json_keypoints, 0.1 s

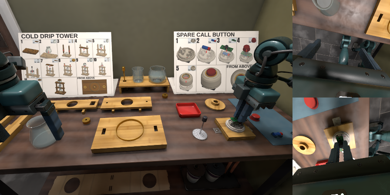R 437 -325 68, 0 0 -100, -100 0 0, 12. L 330 240 132, 0 0 -100, 0 -100 0, 110. Base. Camera 118 -4 364, 83 -4 -56, -4 -100 0
{"right": {"points": [437.0, -324.5, 188.2, 453.2, -325.0, 68.3, 421.3, -324.9, 68.2]}, "left": {"points": [330.1, 240.3, 252.1, 330.1, 175.2, 132.1, 330.1, 305.2, 132.1]}, "base": [0.0, 0.0, 0.000]}

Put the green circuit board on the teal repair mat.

{"right": {"points": [437.2, -325.6, 192.2, 451.2, -326.0, 72.2, 423.2, -325.9, 72.2]}, "left": {"points": [330.1, 240.1, 252.3, 330.1, 175.1, 132.3, 330.1, 305.1, 132.3]}, "base": [-0.1, 0.0, 0.000]}
